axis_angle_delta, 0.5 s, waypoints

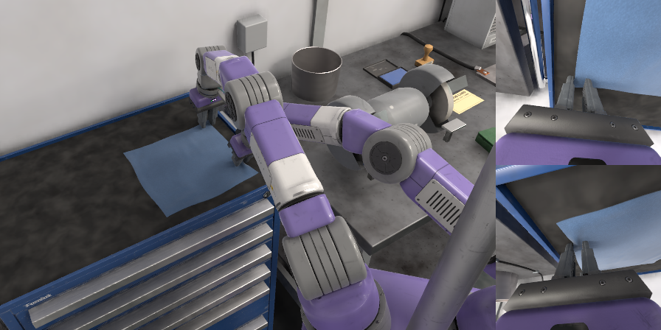R 420 412 978, 32 34 -88, -71 70 2, 17. L 552 543 976, 14 17 -98, -71 70 2, 20. Camera -445 188 1808, 70 17 -69, 23 -97 0

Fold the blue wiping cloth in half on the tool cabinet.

right position: 0.1 0.0 -0.4; rotation: -0.97 -0.25 0.03 0.5; gripper: 2.2
left position: 0.0 0.0 -0.5; rotation: -0.62 0.78 -0.04 0.4; gripper: 1.9
